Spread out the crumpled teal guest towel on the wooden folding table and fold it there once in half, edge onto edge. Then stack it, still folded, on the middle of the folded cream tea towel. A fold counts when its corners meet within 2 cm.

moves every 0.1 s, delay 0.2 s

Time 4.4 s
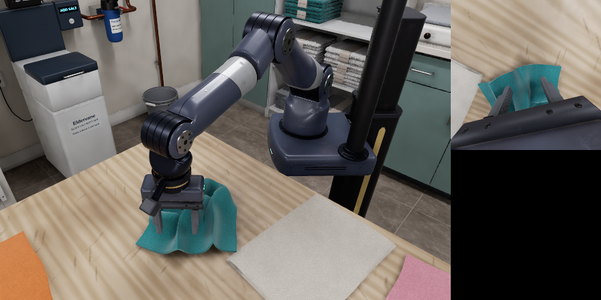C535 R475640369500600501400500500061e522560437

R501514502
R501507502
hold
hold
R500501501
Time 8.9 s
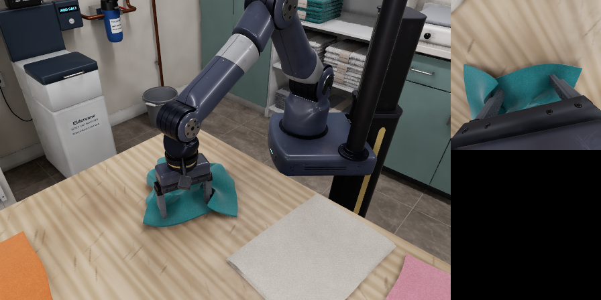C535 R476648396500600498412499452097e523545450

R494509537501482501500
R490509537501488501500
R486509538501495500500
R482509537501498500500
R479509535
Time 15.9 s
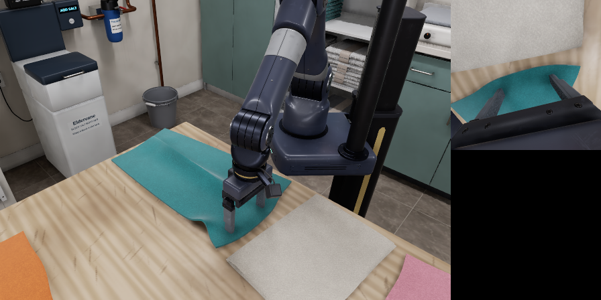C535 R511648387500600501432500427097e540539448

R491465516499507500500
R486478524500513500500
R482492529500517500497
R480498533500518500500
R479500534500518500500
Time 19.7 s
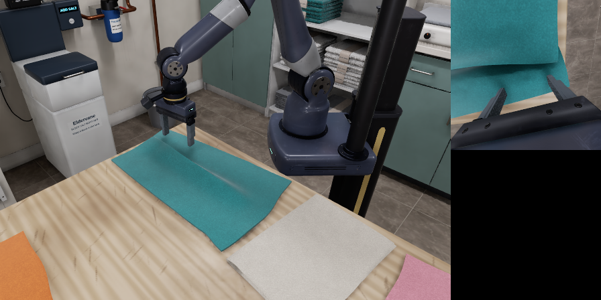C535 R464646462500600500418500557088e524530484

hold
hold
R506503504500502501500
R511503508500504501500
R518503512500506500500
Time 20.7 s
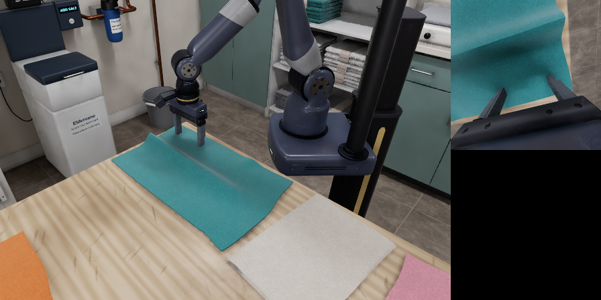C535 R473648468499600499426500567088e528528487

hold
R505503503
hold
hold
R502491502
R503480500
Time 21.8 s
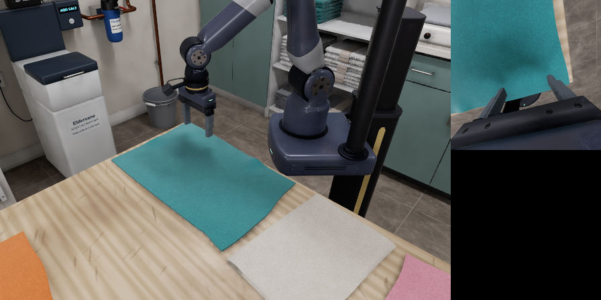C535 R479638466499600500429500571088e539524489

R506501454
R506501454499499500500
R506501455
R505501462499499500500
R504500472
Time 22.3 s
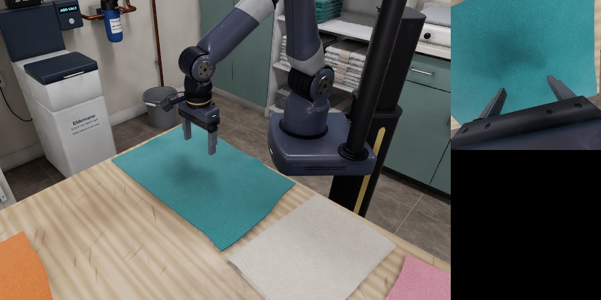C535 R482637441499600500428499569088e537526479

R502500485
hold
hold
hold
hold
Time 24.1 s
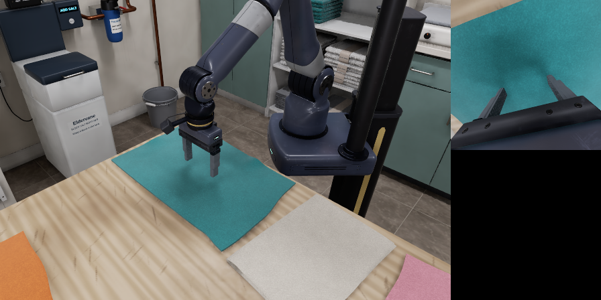C535 R483645428499600500427500569088e532530470

R501501501
hold
hold
hold
R501502501
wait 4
R501502501500501500490
R501502501500501500490
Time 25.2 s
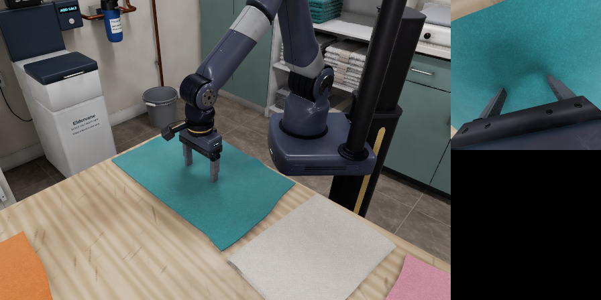C535 R483648428499600499427500569088e530532469

R501502501501500500490
R500502501501500500490
R500502502500500500490
R500502502500500500490
R501502502500500500490
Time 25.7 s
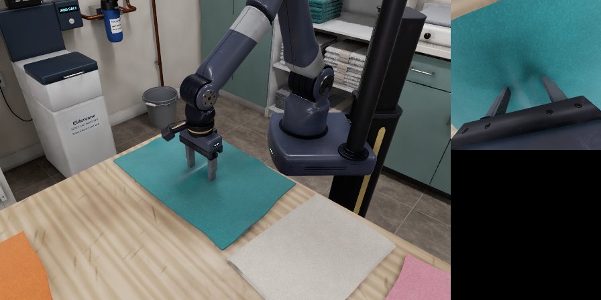C535 R483648427499600500428500569065e530532469

R501503501500500500490
R500502501500500500490
R500502501501500500490
R501502502501500500490
R501502502500500500490
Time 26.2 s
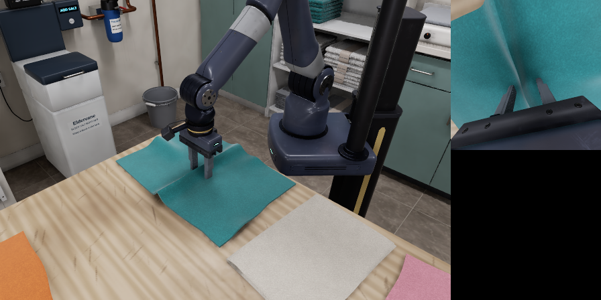C535 R483648428499600500428500569041e530532469

R500503502500500500490
R500502502500500500490
R501502501500500500490
R501503501500500500490
R501502501500499500491
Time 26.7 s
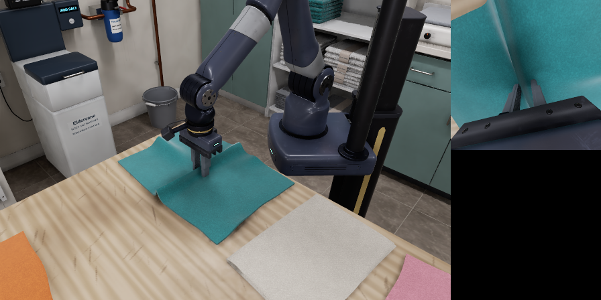C535 R483648428499600500428500569020e530532469

R500502502500499499493
R500503502500500499495
R500502502
hold
hold
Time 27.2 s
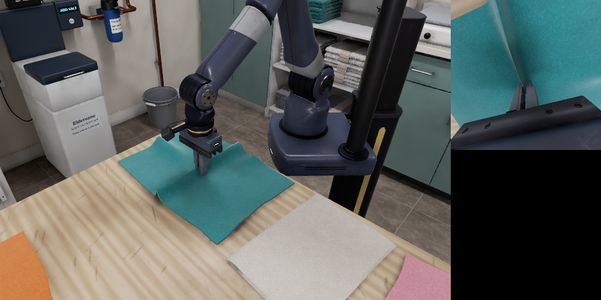C535 R483648427500600499428500569006e530532469

hold
R500503502
hold
R500502502
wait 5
R500503502
hold
hold
R500502502
hold
hold
hold
hold
R500503502
hold
hold
R500502502
hold
hold
hold
R500503502
hold
R500502502
hold
hold
hold
R490500509
R480497517501500500500
R471493523501500500490
R465490527
R463489530
R464489529
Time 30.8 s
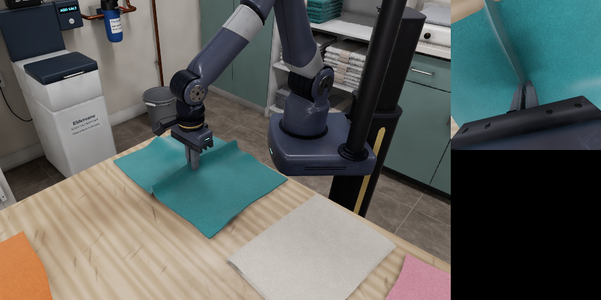C535 R475647433500600500427500569005e527532471

R464488530
R465488531501499501500
R466488532
R467488533
R467487533
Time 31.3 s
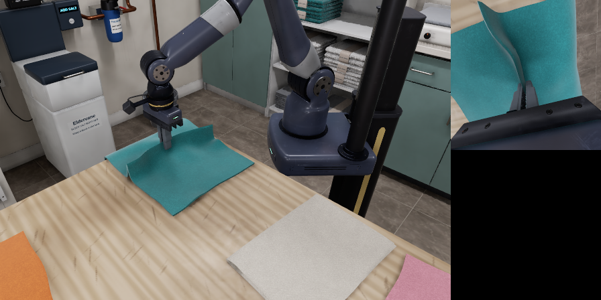C535 R455641449500600500427500568005e519534478

R468486532
R469484531
R470482531
R469479531
R470477530
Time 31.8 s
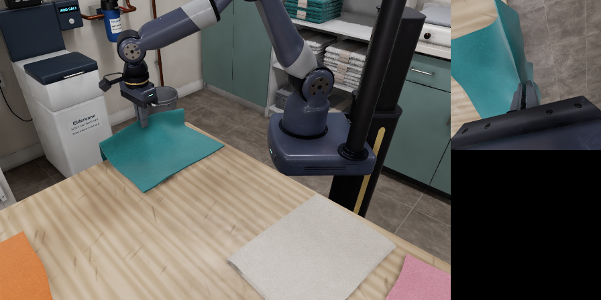C535 R437633466500600500427500568005e511538485

R470477529
R472478529
R476481525
R482485519
R491492510
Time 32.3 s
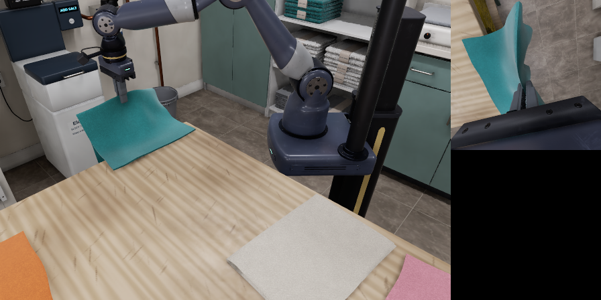C535 R420622482500600501427499568005e502544492

hold
R501499500
hold
hold
R501499501
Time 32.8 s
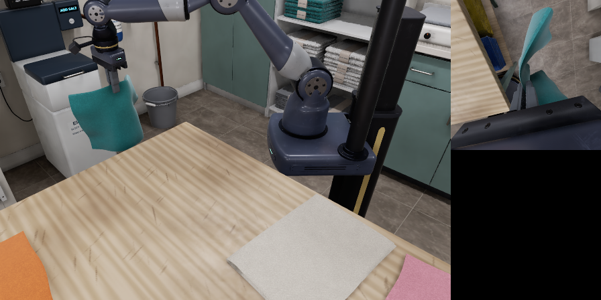C535 R415618487499600501427499568005e499548494

hold
hold
hold
hold
hold
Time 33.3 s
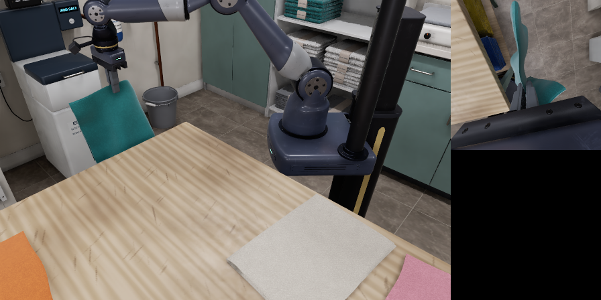C535 R415618487499600501427499568005e499548494

hold
hold
hold
hold
hold
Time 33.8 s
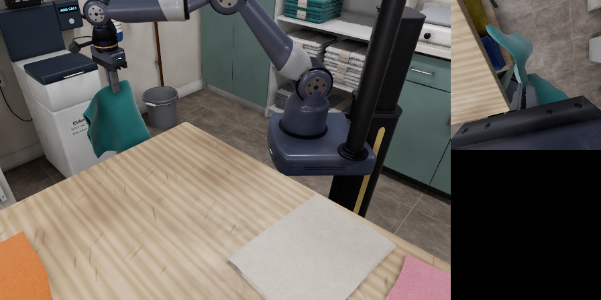C535 R415618487499600501427499568005e499548494

hold
hold
hold
hold
hold
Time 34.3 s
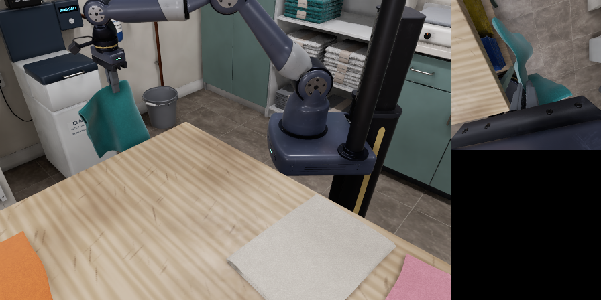C535 R415618487499600501427499568005e499548494

hold
hold
hold
hold
hold
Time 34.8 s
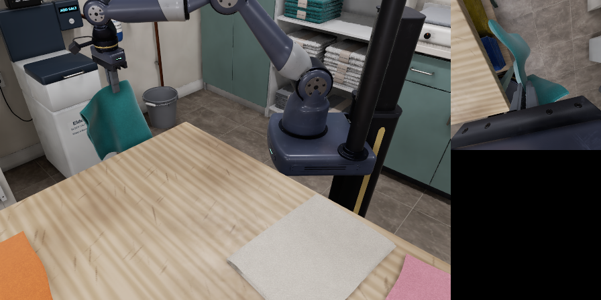C535 R415618487499600501427499568005e499548494

hold
hold
hold
hold
hold
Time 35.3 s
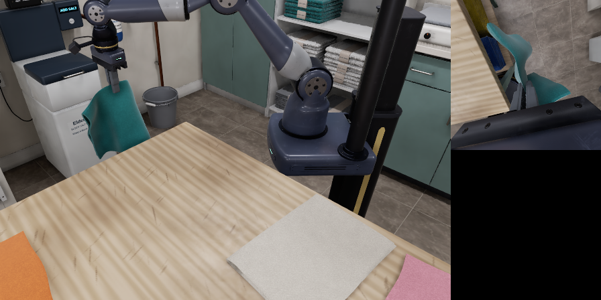C535 R415618487499600501427499568005e499548494

hold
hold
hold
hold
hold
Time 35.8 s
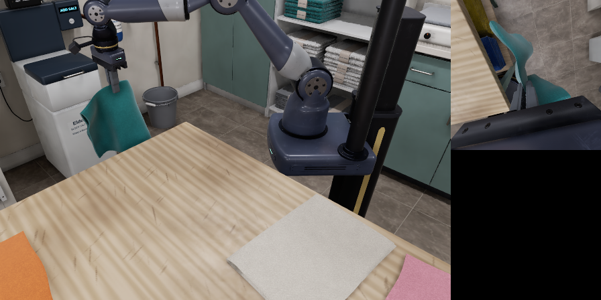C535 R415618487499600501427499568005e499548494

hold
hold
hold
hold
hold
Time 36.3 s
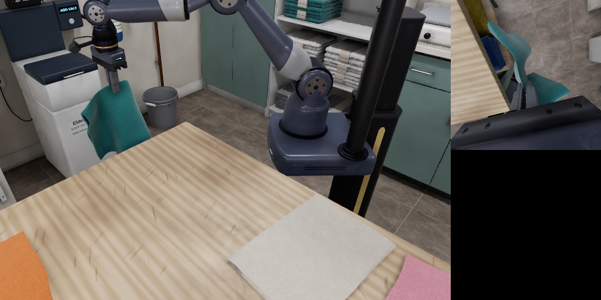C535 R415618487499600501427499568005e499548494

hold
hold
hold
hold
hold
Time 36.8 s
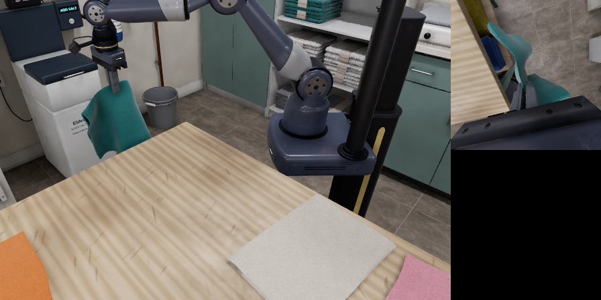C535 R415618487499600501427499568005e499548494

hold
hold
hold
hold
hold
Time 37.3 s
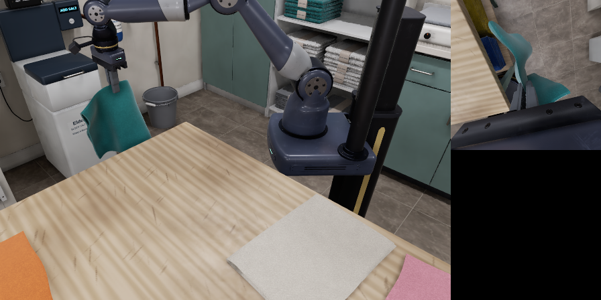C535 R415618487499600501427499568005e499548494

hold
R507504495500505500500
R513509488500510500500
R519512482501511501500
R524515479502511503500
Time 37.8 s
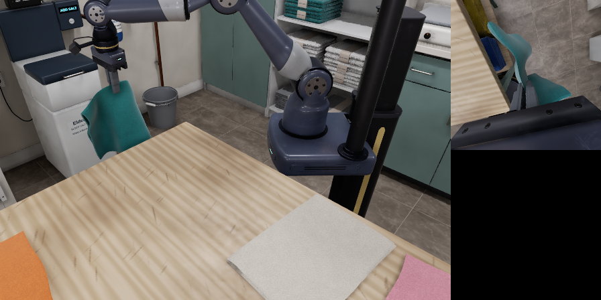C535 R416619486500600501429499570005e500547493

R527516477505507505500
R528515475508502506500
R528514474509500507500
R528514474509499507500
R528512475511496508500
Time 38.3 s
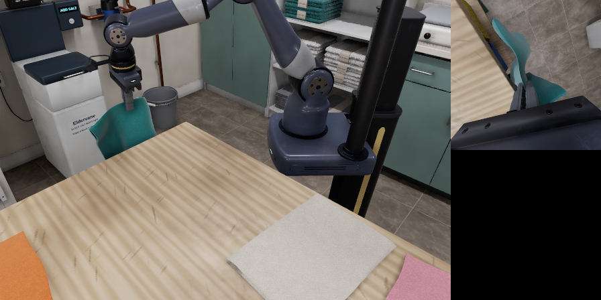C535 R428627474494599509440489579005e510539487

R528511475512494510500
R528509475512494511500
R529509474512494510500
R529509473509494508500
R529509473506495506500
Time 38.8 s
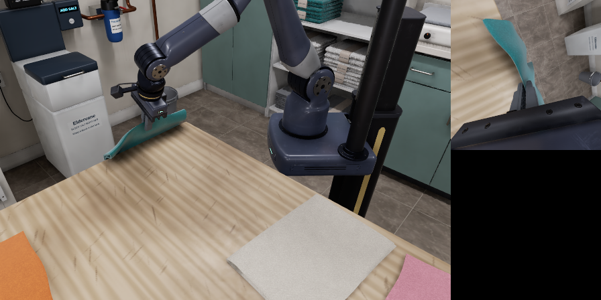C535 R443635460475593527439463570005e521534477

R530508474506496505500
R531508472506496505500
R531507472506498505500
R531507472505499505500
R530507473505500505500
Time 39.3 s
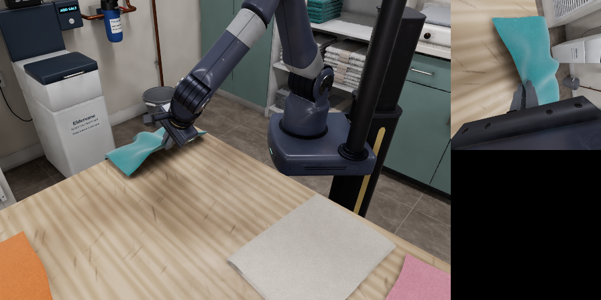C535 R460640445461584537439446558005e529533466

R530506473505500506500
R530507473505500506500
R529506474505500505500
R525505478504500504500
R520504483504500503500
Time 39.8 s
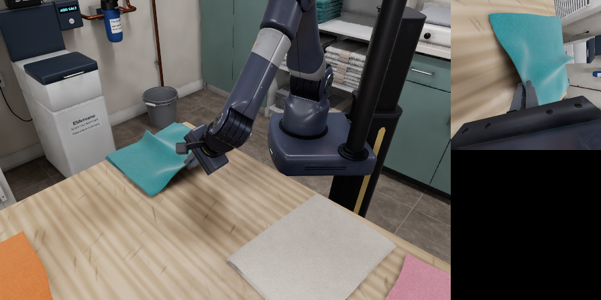C535 R476644429452575545445434551005e536538452

R510502491502500502500
hold
hold
hold
R501498501500500500510
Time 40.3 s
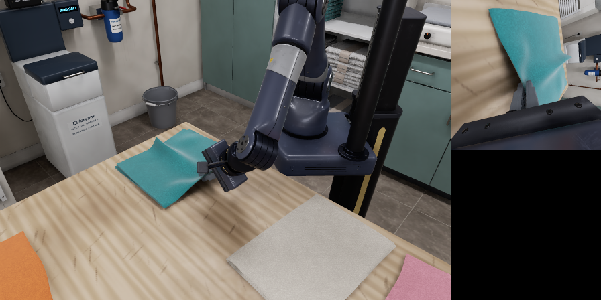C535 R485646421448570549448429548005e539542445

R501496501500500500524
R500494501
R500494501
hold
hold
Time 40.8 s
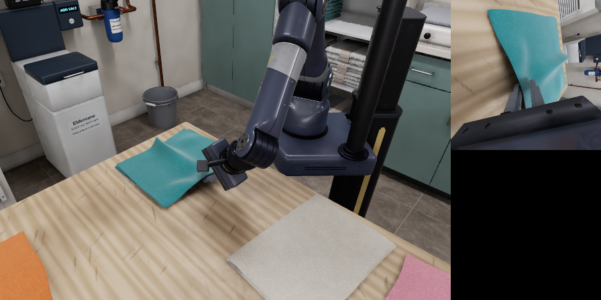C535 R485644421448571549448429548024e540541446

hold
R504493497
R507486494
R506483496498496497503
R503483499495492494506
R499485502494490492500
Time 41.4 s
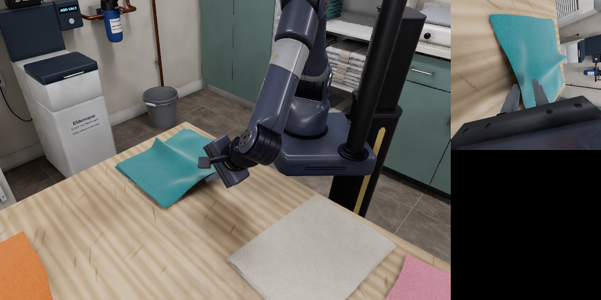C535 R486641420448571549448429548029e541540447

R496488505493488490504
R493490507493487489500
R492492508493487490500
R491494509496485491500
R489495511500484492505
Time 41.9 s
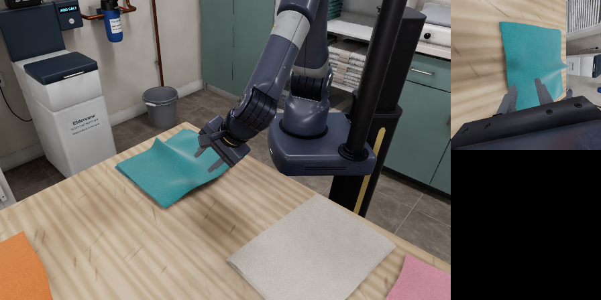C535 R485633421453583530429444543039e544530461

R487496511501483492500
R487498512501484493500
R487499513502483493500
R487500513502483493505
R487499513501483493500
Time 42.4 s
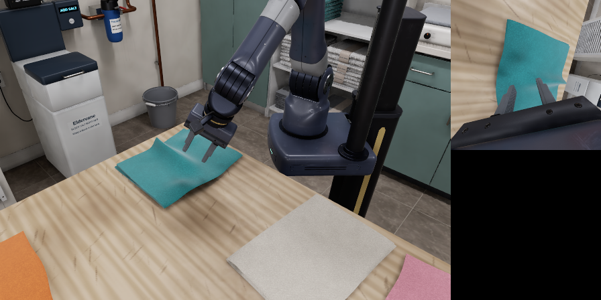C535 R479631426460591515412458520044e543527471

R487499513501483492500
R487499513501483492500
R487499513501483493505
R487499513502484493500
R487499513502483493500
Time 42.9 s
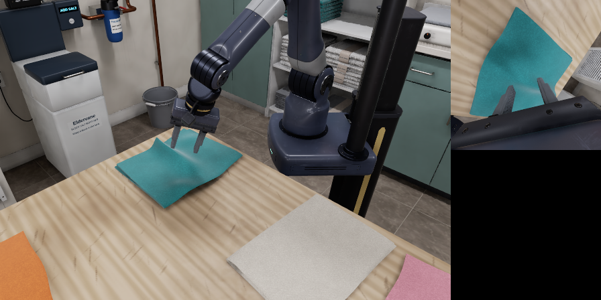C535 R471631432471595506405471489049e540526476

R488499513501483493500
R488499513501483493505
R488499514502483493500
R487499514502483492500
R488500513501483492500
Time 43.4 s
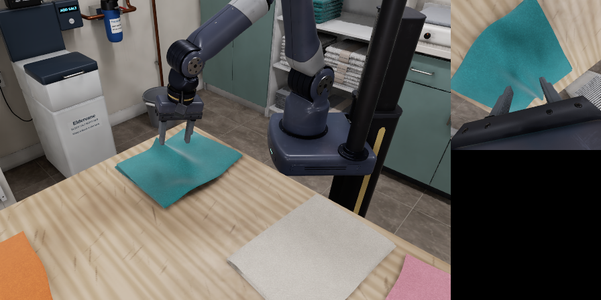C535 R464631439483598501410485459059e534527478

R489501513501484493505
R490503512501485494500
R491507511501486494500
R491514510501492496500
R492520509
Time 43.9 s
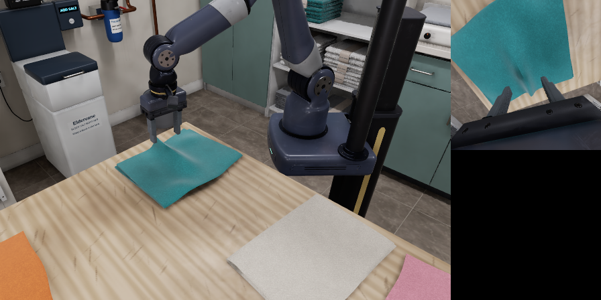C535 R458632445496600500426497433064e526531479

R494524507
R496524505
R497520504
R498516504
R499508503
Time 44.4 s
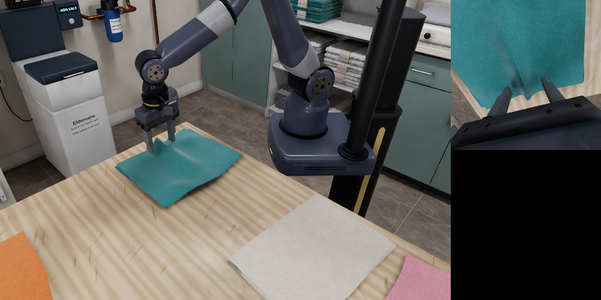C535 R453643449500600501431501427064e517536478

hold
hold
R501501501500499500500
hold
hold
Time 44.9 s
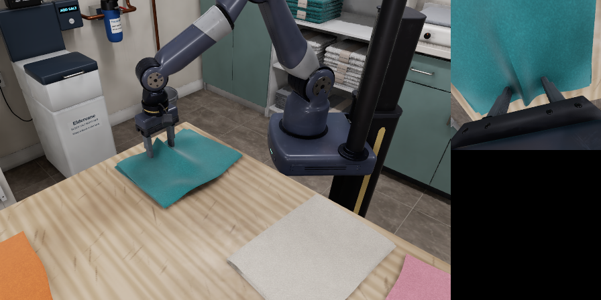C535 R453647450500600501431500428064e515537477

hold
hold
hold
hold
R501500501500500500537
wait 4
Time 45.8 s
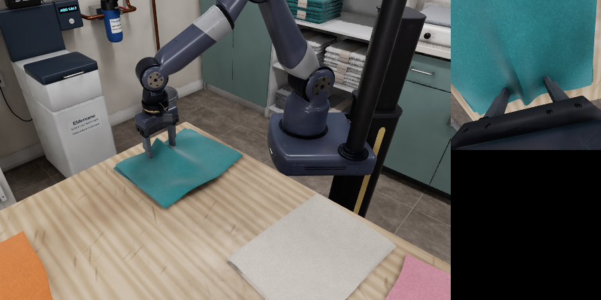C535 R453647450500600500432500427077e515537477

hold
R500501501
hold
hold
R501501501500500501510
R501500501
